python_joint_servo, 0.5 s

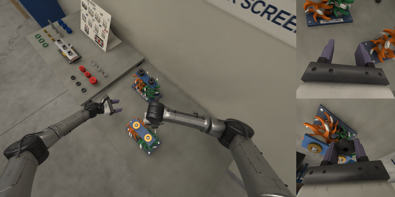R joints 44 22 -78 107 47 -95 -104, 385 -31 230, 0 0 -100, 4 -100 0, 42. L joints 35 39 -74 65 -29 33 -113, 520 198 124, 34 -82 -45, -92 -38 1, 55. Torso joints 592. Base. Head 0 66. Camera 219 0 918, 41 0 -91, 0 -100 0
right.servo_j([0.768, 0.380, -1.353, 1.861, 0.828, -1.655, -1.820])
right.gripper.move(0.042)
left.servo_j([0.616, 0.685, -1.294, 1.141, -0.501, 0.574, -1.965])
left.gripper.move(0.055)
torso.move(0.592)
base.move(0.000, 0.000, 0.000)
head.move(0.002, 1.152)

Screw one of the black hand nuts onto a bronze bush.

right.servo_j([0.799, 0.154, -1.385, 1.735, 0.822, -1.712, -1.750])
right.gripper.move(0.034)
left.servo_j([0.617, 0.684, -1.294, 1.141, -0.501, 0.573, -1.965])
head.move(0.003, 1.152)
